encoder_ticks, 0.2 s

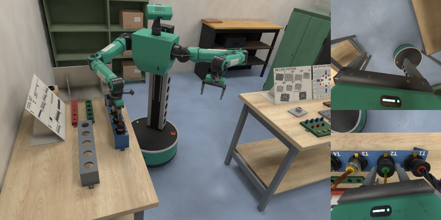R joints 83 4 -82 60 -99 93 95, 697 40 154, -1 1 -100, 64 77 0, 57. L joints 8 99 4 108 102 -98 19, 437 548 306, 0 0 -100, 0 -100 0, 110. Torso joints 631. Base. Camera 1658 649 960, -79 -25 -56, -36 93 9
2997,2092,1116,2732,921,3105,3131,57,2143,3175,2090,3279,3213,928,2261,110,631,0,0,2048

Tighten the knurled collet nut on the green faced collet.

3004,2091,1103,2728,934,3101,2820,57,2144,3175,2090,3279,3213,928,2261,110,631,0,0,2048
